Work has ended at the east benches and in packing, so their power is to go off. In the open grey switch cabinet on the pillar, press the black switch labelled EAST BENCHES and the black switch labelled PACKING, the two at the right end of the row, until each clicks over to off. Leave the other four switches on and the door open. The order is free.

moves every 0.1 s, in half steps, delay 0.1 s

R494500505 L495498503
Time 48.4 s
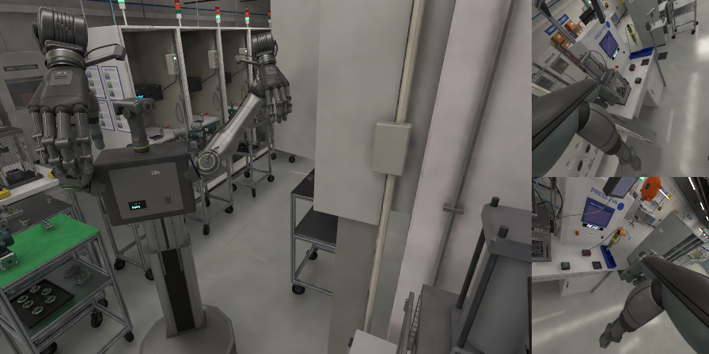C526 R413547386500600500527500404114t518487647i525624648m505625649r485625645l467623622e359554449 L501558505500600500473500596114t518513647i525376648m505376649r485375645l467377622e494552601

Lt508496502i500496499m500499500
Lt544469501i502482492m500489498r500495499l500499500
R495500503 Lt568433484i504466480m500473495r498486495l497495497
Lt559403460i506460471m500459486r496465483l492488492
Lt512397444i505472476m500457476r495465480l488481484
Lt479426456m501476484r496472479l489480481
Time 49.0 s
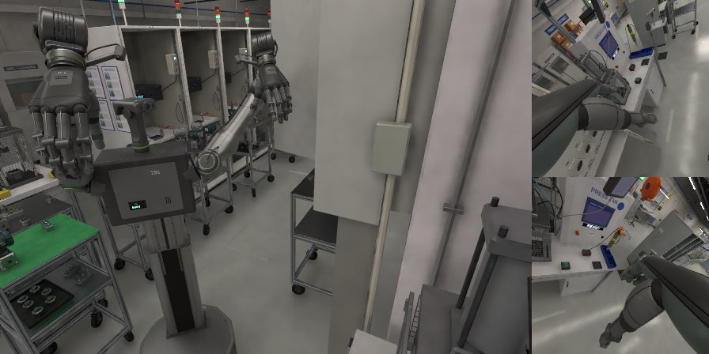C526 R413547386500600500527500404114t518487647i525624648m505625649r485625645l467623622e359553449 L500558505500600500473500596074t594432622i530340628m505340640r482349634l461369617e494551601

Lt477465480i501494493m501488489r498490491l495493492
Lt487491496i501496496l498497496
Lt496505508i502506506m500532520r501514512l500504503
Lt490514516i503516513m500599517r504569524l503529518
Lt482521519i503524518m501626469r508615491l514580511
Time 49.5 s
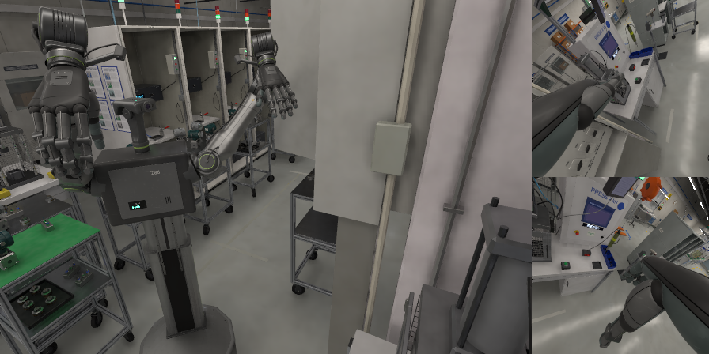C526 R413547386500600500527500404114t518487647i525624648m505625649r485625645l467623622e359553449 L501558505500600500473500596026t568382596i533337624m505340640r480340629l454359606e494551601

Lt474522517i501527516m501591433r507603441l520594469
Lt479513505m501532437r506552428l513565445
Lt488505501i500511505l508518453
Lt495502499m500499491l503499480
L496498502t500503500i500502501m500500497r500499496
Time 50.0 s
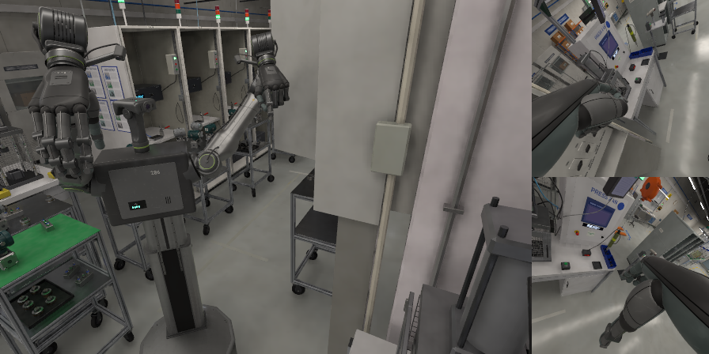C526 R413547386500600500527500404114t518487647i525624648m505625649r485625645l467623622e359553449 L500558505500600500473500596000t539404612i534368644m506452578r488456572l473456570e494551601

R494502505 L496500502l501499498
R494508505e503508501 L496506502t500502500l500500498e504508495
R494518505e502518504 L496516502l500500499e503518496
R495530503e503526505 L496528502e503530496
R495540503e501536506 L495538503e501540497
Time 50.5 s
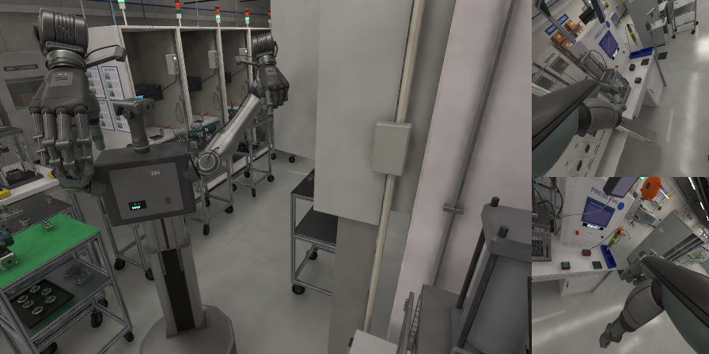C526 R413548386500600500527500404114t518487647i525624648m505625649r485625645l467623622e359556448 L501560505500600500473500596000t539407612i534369644m506452576r488455570l474456565e495554601

R495550503e502550499 L496548505e505550497
R496560505e503568489 L496558505e512560496
R494564505e503574485 L496562502e514564497
R495562503e503566492 L496560502e509560495
R495560503e503562496 L496558502e507560496
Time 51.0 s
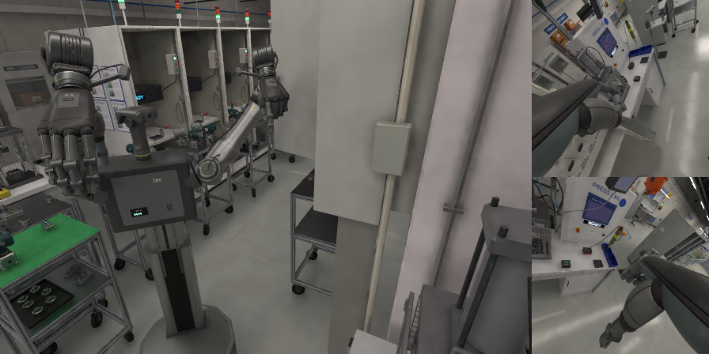C526 R413559386500600500527500404114t518487647i525624648m505625649r485625645l467623622e360569446 L501571505500600500473500596000t538407612i534369644m506452576r488455570l474456565e496565601

R493558504e503556501 L495554503e504558495
R494554505e503550505 L495552503e501554497
R494552505e503550505 L495552503e501554497
R496552505e502548508 L496550502e500552496
R495552503e502548508 L496550502e500552496
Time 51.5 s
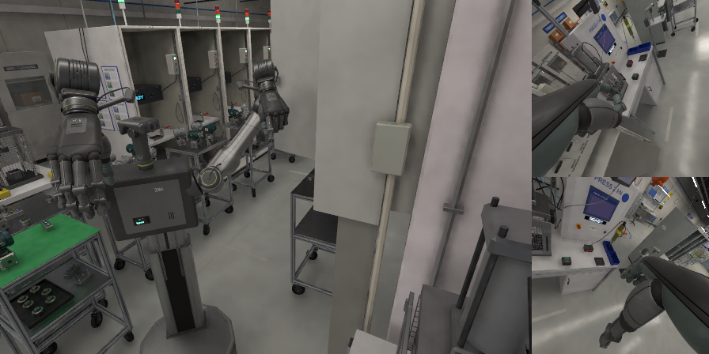C526 R413570386500600500527500404114t518487647i525624648m505625649r485625645l467623622e360580446 L500582505500600500473500596000t538407612i534369644m506452576r488455570l474456565e497576601

R495556503e502554504 L496552502e503556496
R495554503e502552504 L496554502e503556496
R495554503e502552504 L496552502e503556496
R495552503e503550505 L496552502e503554496
R495552503e501550506 L496550505e501552497
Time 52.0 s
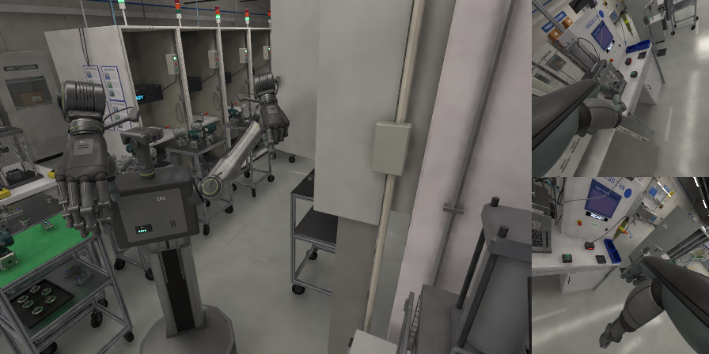C526 R413581386500600500527500404114t518487647i525624648m505625649r485625645l467623622e360591446 L501593505500600500473500596000t538407612i534369644m506452576r488455570l474456565e497587601

R494552505e501548506 L496550505e501552497
R496554505e502554504 L495552503e503556496
R496554505e502552504 L496552502e503554496
R495552503e503550505 L496552502e501554497
R495554503e503552505 L496552502e503554496
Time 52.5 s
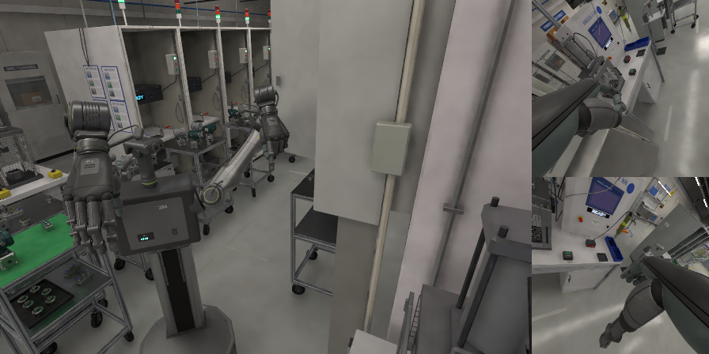C526 R413592386500600500527500404114t518487647i525624648m505625649r485625645l467623622e360602446 L500604505500600500473500596000t538407612i534369644m506452576r488455570l474456565e497598601

R495554503e502554504 L496554502e503556496
R495554503e502554504 L496554502e503556496
R495554503e502552504 L496552502e503556496
R495552503e501550506 L496550502e501552497
R496552505e503550505 L496550502e501552497
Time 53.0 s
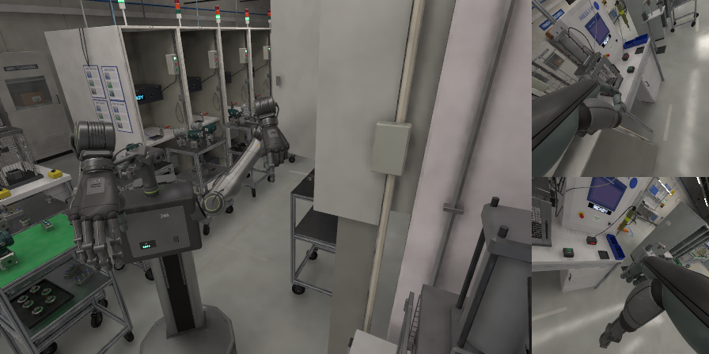C526 R413603386500600500527500404114t518487647i525624648m505625649r485625645l467623622e360613446 L501615505500600500473500596000t538407612i534369644m506452576r488455570l474456565e497609601

R496552505e501548506 L496550502e501552497
R496554505e502552504 L496552502e503554496
R495552503e503550505 L496552502e501554497
R495550503e500546509 L496548502e498552496
R495544503e501532520 L496542502e492546497
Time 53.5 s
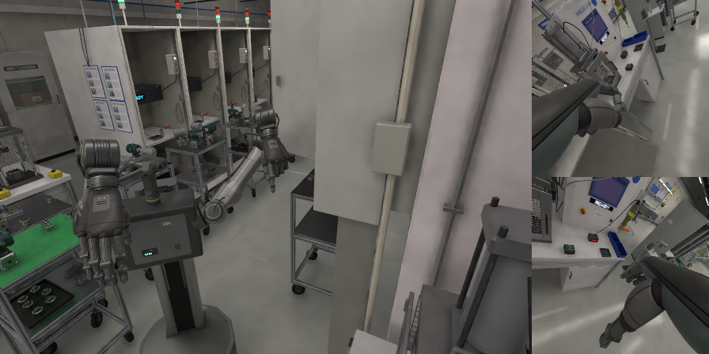C526 R413613386500600500527500404114t518487647i525624648m505625649r485625645l467623622e360623446 L501625505500600500473500596000t538407612i534369644m506452576r488455570l474456565e496619601

R495534503e499520525 L496532505e487536498
R496522505e501512520 L496522505e492526497
R496512505e502506512 Le498514496
hold
hold
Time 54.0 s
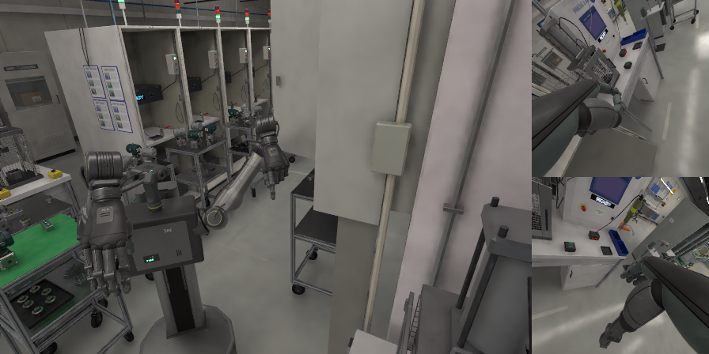C526 R413619386500600500527500404114t518487647i525624648m505625649r485625645l467623622e359626449 L501631505500600500473500596000t538407612i534369644m506452576r488455570l474456565e494624601

hold
L496500502
hold
hold
L497496504499498498500
L502494504
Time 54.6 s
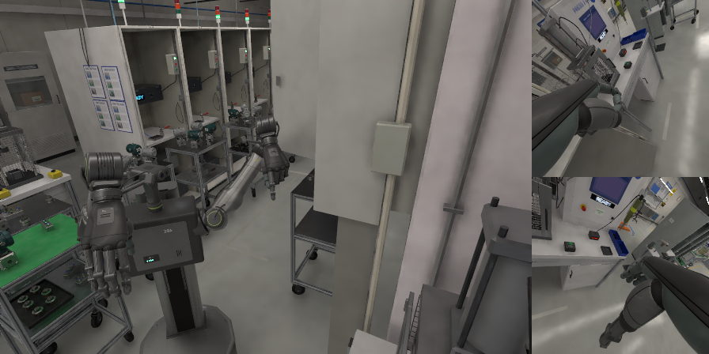C526 R413619386500600500527500404114t518487647i525624648m505625649r485625645l467623622e359626449 L501631505500600500473500596000t538407612i534369644m506452576r488455570l474456565e495624601

L505488506496494497500
L511484508494492497500
L519476510490488494500
L527470513489486492500
L533462517486482491500
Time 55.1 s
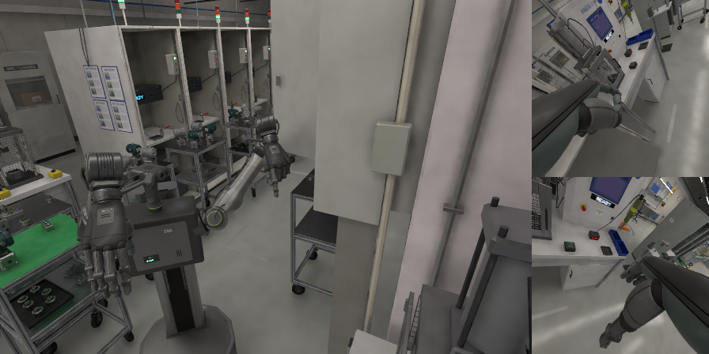C526 R413619386500600500527500404114t518487647i525624648m505625649r485625645l467623622e359626449 L504628506503600496467505594000t538407612i534369644m506452576r488455570l474456565e495625602

L539456518486478489500
L542452516483476489500
L546448515482474487500
L549446515481474485500
L551446516481472485500
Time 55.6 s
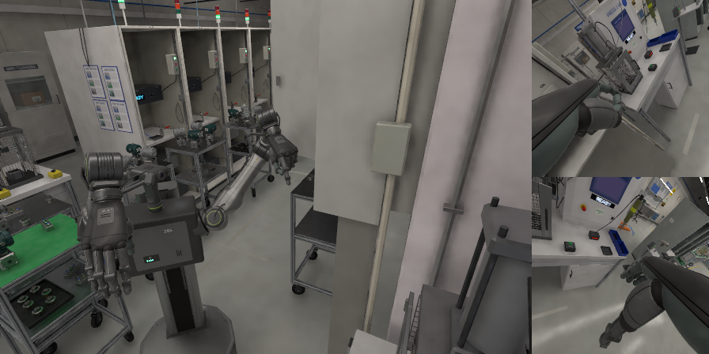C526 R413619386500600500527500404114t518487647i525624648m505625649r485625645l467623622e359626449 L514618508511598486453518586000t538407612i534369644m506452576r488455570l474456565e494625604

L554446517480472483500
L557446515478470484500
L559446514478472484500
L556448512481472485500
L553450511482474487500
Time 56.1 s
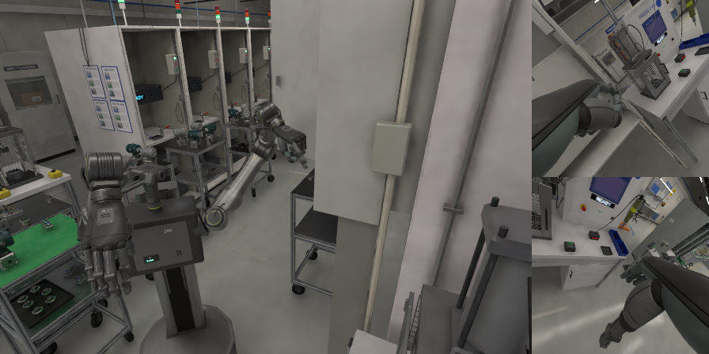C526 R413619386500600500527500404114t518487647i525624648m505625649r485625645l467623622e359626449 L526608511525594476440534572000t538407612i534369644m506452576r488455570l474456565e493625605

L549452508482474487500
L544456507485478488500
L539462507486480489500
L532468506488482490500
L528474506491486491500
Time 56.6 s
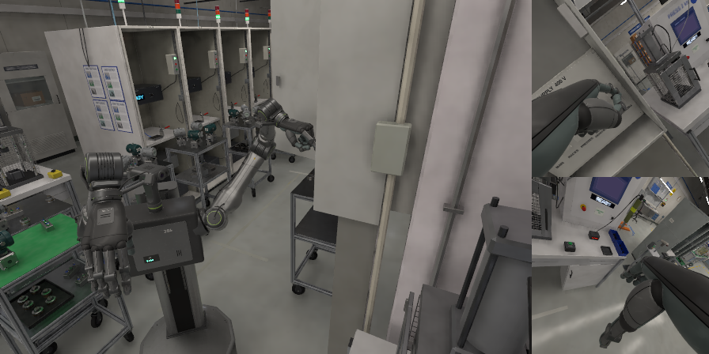C526 R413619386500600500527500404114t518487647i525624648m505625649r485625645l467623622e359626449 L536600511535589471433546558000t538407612i534369644m506452576r488455570l474456565e491623604

L518480504492490493500
L511484503
L504490503496496497500
hold
hold
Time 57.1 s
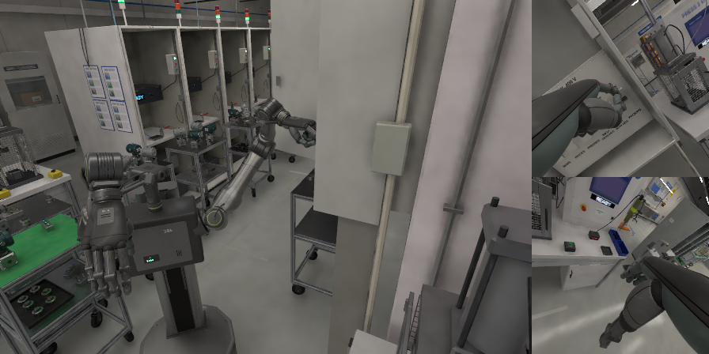C526 R413619386500600500527500404114t518487647i525624648m505625649r485625645l467623622e359626449 L540597512539587469432550553000t538407612i534369644m506452576r488455570l474456565e491623604

hold
L496498502
hold
L495496503
L493496504
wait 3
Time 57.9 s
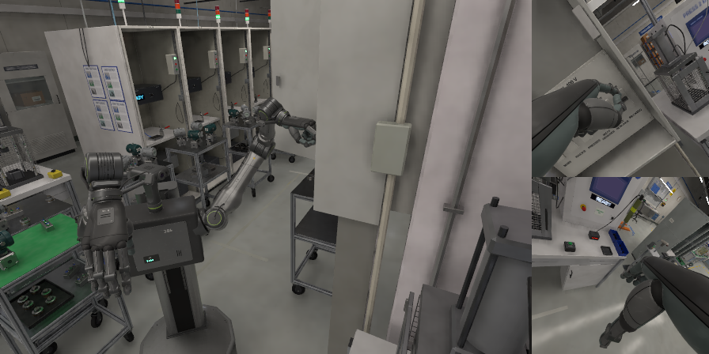C526 R413619386500600500527500404114t518487647i525624648m505625649r485625645l467623622e359626449 L539597512539587469432550553000t538407612i534369644m506452576r488455570l474456565e491623604

hold
L498498501
L502498499
L504498495
L508498494
L510498493
L510498493
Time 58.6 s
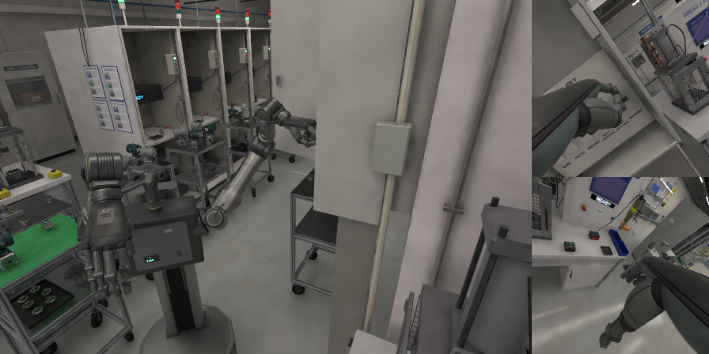C526 R413619386500600500527500404114t518487647i525624648m505625649r485625645l467623622e359626449 L541597511539587469431550553000t538407612i534369644m506452576r488455570l474456565e491622603

L510498493
L510498493
L511500494
L511500494
L511500494
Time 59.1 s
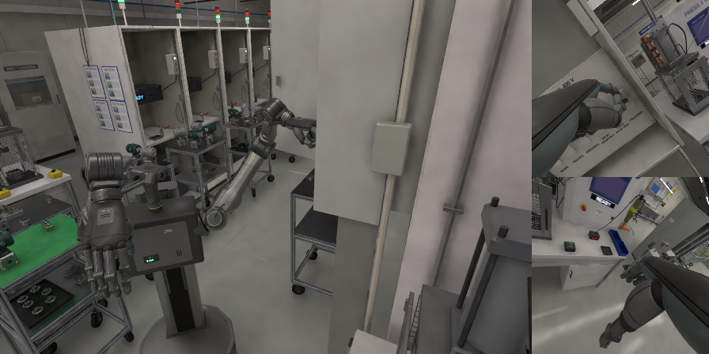C526 R413619386500600500527500404114t518487647i525624648m505625649r485625645l467623622e359626449 L544597509539587469432550553000t538407612i534369644m506452576r488455570l474456565e492622601

L511500494
L509502495
L507504496
L505506497
L504504498
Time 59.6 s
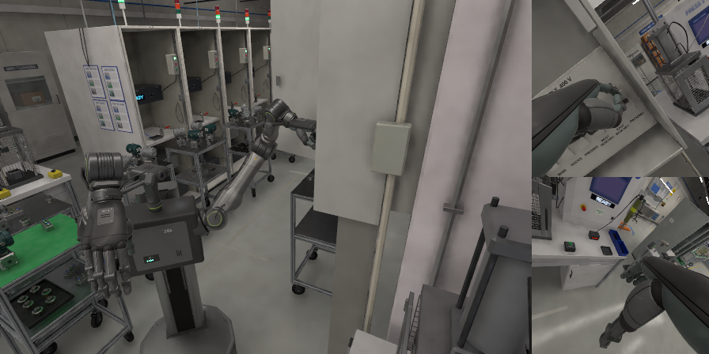C526 R413619386500600500527500404114t518487647i525624648m505625649r485625645l467623622e359626449 L546598508539587469432550553000t538407612i534369644m506452576r488455570l474456565e493622600

hold
hold
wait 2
L495500503
L493506504
L493508504
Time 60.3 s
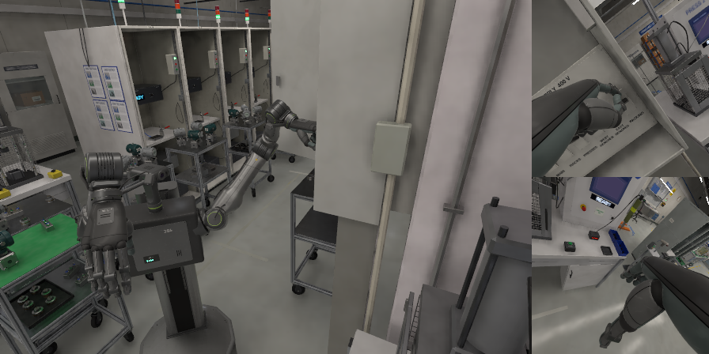C526 R413619386500600500527500404114t518487647i525624648m505625649r485625645l467623622e359626449 L547599507539587469432550553000t538407612i534369644m506452576r488455570l474456565e494623600

L493510504
L496510505
L495512503
L496512502
L496512502
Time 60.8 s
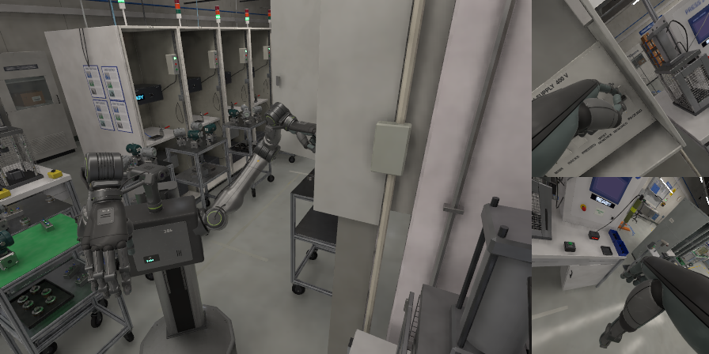C526 R413619386500600500527500404114t518487647i525624648m505625649r485625645l467623622e359626449 L546602508539587469432550553000t538407612i534368644m506452576r488455570l474456565e497626601

L496512502
L496512502i500503501
L498512501
L498512501i500505502
L497512499
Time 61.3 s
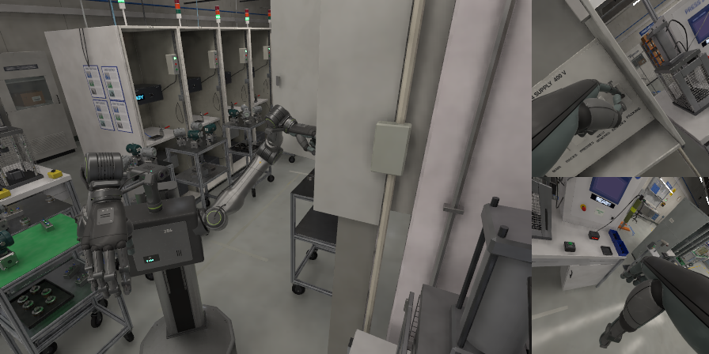C526 R413619386500600500527500404114t518487647i525624648m505625649r485625645l467623622e359626449 L546604508540586469432551553000t538407612i535367644m506452576r488455570l474456565e500629601

L496512500i499505502
L496510502
hold
Li500499499
Li500498499
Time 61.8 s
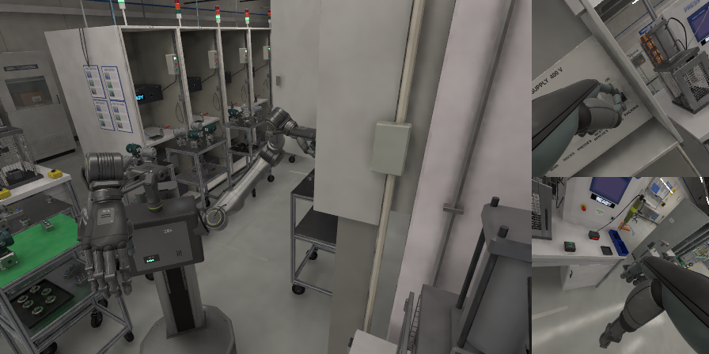C526 R413619386500600500527500404114t518487647i525624648m505625649r485625645l467623622e359626449 L546606507539587469432550553000t538407612i534372645m506452576r488455570l474456565e502631600

Li500497499
hold
hold
L495490503
L492478506
L489464513500498500500
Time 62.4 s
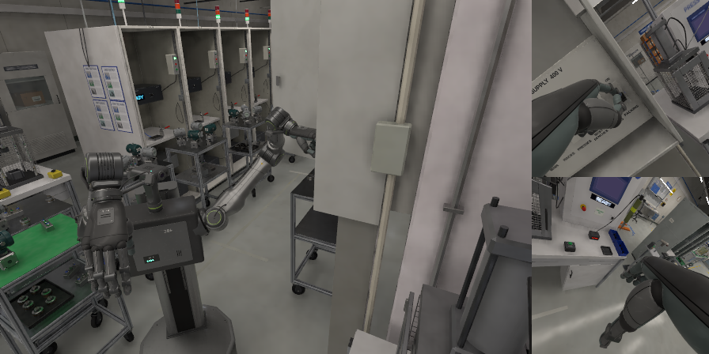C526 R413619386500600500527500404114t518487647i525624648m505625649r485625645l467623622e359626449 L546605507539587469432550553000t538407612i534369644m506452576r488455570l474456565e501630601

L485456519500496500500
L491456527499490498500
L501462533499486498500
L513474538499482498500
L522484543500480500500
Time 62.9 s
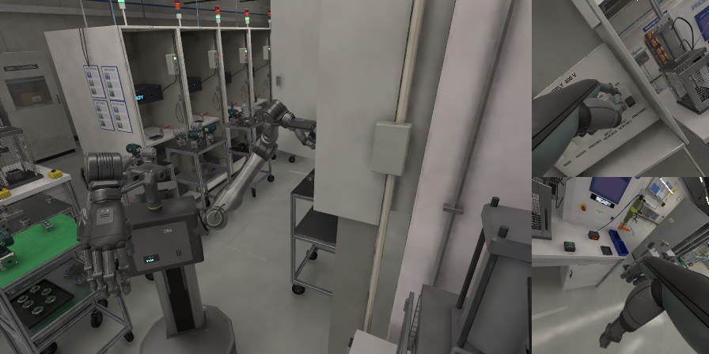C526 R413619386500600500527500404114t518487647i525624648m505625649r485625645l467623622e359626449 L546598513541587472428550549000t538407612i534369644m506452576r488455570l474456565e493623602

L525494539500482500500
L524500533500484500500
L520504521499488498500
L514508513
L506506508502494499500
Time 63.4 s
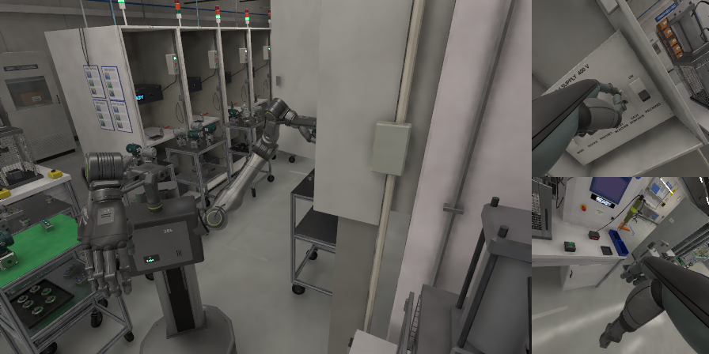C526 R413619386500600500527500404114t518487647i525624648m505625649r485625645l467623622e359626449 L551598518544587476424550541000t538407612i534369644m506452576r488455570l474456565e495625602

hold
hold
hold
hold
L497502504
L496506505
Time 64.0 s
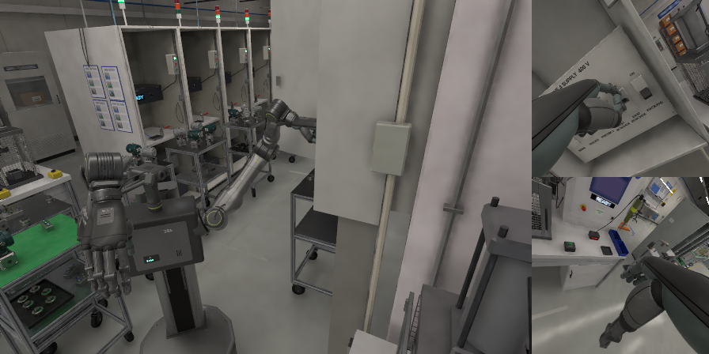C526 R413619386500600500527500404114t518487647i525624648m505625649r485625645l467623622e359626449 L552599519544587477423550540000t538407612i534369644m506452576r488455570l474456565e496625602

L496508505
L495510503
L494510501
L494510501
L494510501
